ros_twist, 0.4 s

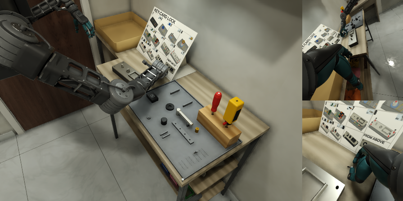R 616 -65 8, -15 41 -90, 94 35 0, 8, tips 17 30 106, 18 64 108, 6 44 74, -10 40 66. L 375 397 153, 0 0 -100, -42 91 0, 96, tips 15 12 123, 21 -106 124, 4 -106 125, -13 -107 122. Base. Camera 93 -871 783, 37 60 -71, 85 -53 -1

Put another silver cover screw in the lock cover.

right_twist: {linear: {x: -0.001, y: 0.001, z: -0.024}, angular: {x: 0.00, y: 0.02, z: 0.00}}
right_gripper: {position: 0.010}
right_thumb: {thumb_x: 0.000, thumb_y: 0.000, thumb_z: 0.000}
right_index: {index_x: 0.000, index_y: 0.000, index_z: -0.003}
right_middle: {middle_x: 0.000, middle_y: 0.000, middle_z: 0.000}
right_ring: {ring_x: 0.000, ring_y: 0.000, ring_z: 0.000}
left_twist: {linear: {x: 0.000, y: 0.000, z: 0.000}, angular: {x: 0.00, y: 0.00, z: 0.00}}
left_gripper: {position: 0.096}
left_thumb: {thumb_x: 0.000, thumb_y: 0.000, thumb_z: 0.000}
left_index: {index_x: 0.000, index_y: 0.000, index_z: 0.000}
left_middle: {middle_x: 0.000, middle_y: 0.000, middle_z: 0.000}
left_ring: {ring_x: 0.000, ring_y: 0.000, ring_z: 0.000}
cmd_vel: {linear: {x: 0.000, y: 0.000}, angular: {z: 0.000}}
